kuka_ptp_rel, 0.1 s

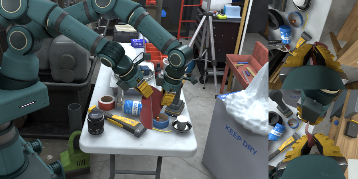R joints -70 77 -44 68 -113 -32 109, 539 389 274, 35 53 -77, 93 -29 22, 0. L joints 37 47 19 68 -36 75 -142, 566 471 219, -20 -4 -98, 72 -68 -12, 0. Torso joints 105. Camera 1095 -239 772, -60 62 -51, 70 72 4

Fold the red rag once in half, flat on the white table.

R: PTP_REL {A1 0.22, A2 1.14, A3 -0.91, A4 -1.36, A5 0.52, A6 0.19, A7 3.66}
R: GRIP(0.3)
L: PTP_REL {A1 -0.70, A2 -0.40, A3 -0.26, A4 0.18, A5 -1.57, A6 -3.19, A7 0.93}
